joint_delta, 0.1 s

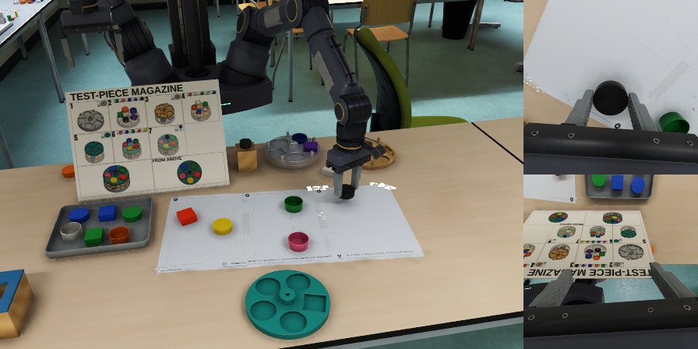R joints 0 -4 2 107 -20 78 6, 345 -283 367, 0 0 -100, 0 -100 0, 110. L joints 4 68 -17 55 -5 55 13, 628 295 49, 0 0 -100, 34 -94 0, 48. Torso joints 527. Base. Camera 1547 -141 722, -83 19 -53, 24 97 -3

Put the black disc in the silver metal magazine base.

L478435498577491492489497
